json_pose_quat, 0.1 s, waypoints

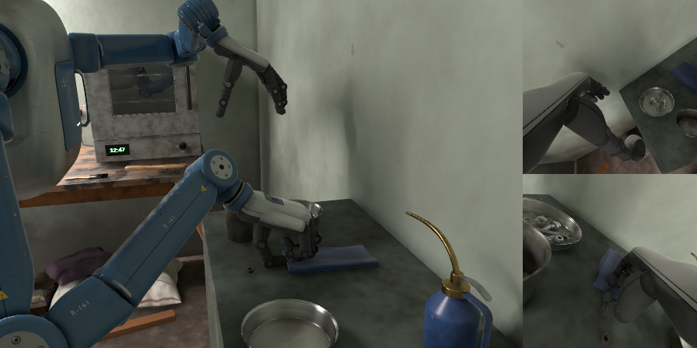R 625 -222 1, 17 0 -99, 98 -6 17, 5, tips 24 46 154, 26 84 156, 9 61 105, -14 57 94, -30 56 85. L 600 114 286, 0 0 -100, -100 0 0, 136, tips 21 15 175, 30 -149 177, 6 -149 178, -18 -150 173, -40 -147 146. Camera 406 -1038 471, 18 94 -30, 98 -19 -2
{"right": {"position": [0.625, -0.222, 0.001], "rotation": [0.061, 0.726, 0.682, 0.062], "gripper": 0.005, "thumb": [0.024, 0.046, 0.154], "index": [0.026, 0.084, 0.156], "middle": [0.009, 0.061, 0.105], "ring": [-0.014, 0.057, 0.094], "little": [-0.030, 0.056, 0.085]}, "left": {"position": [0.600, 0.114, 0.286], "rotation": [0.000, 0.707, -0.707, -0.001], "gripper": 0.136, "thumb": [0.021, 0.015, 0.175], "index": [0.030, -0.149, 0.177], "middle": [0.006, -0.149, 0.178], "ring": [-0.018, -0.150, 0.173], "little": [-0.040, -0.147, 0.146]}}

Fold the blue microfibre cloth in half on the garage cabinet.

{"right": {"position": [0.629, -0.223, -0.001], "gripper": 0.000, "thumb": [0.024, 0.050, 0.154], "index": [0.026, 0.079, 0.156], "little": [-0.029, 0.056, 0.085]}, "left": {"position": [0.601, 0.114, 0.286]}}
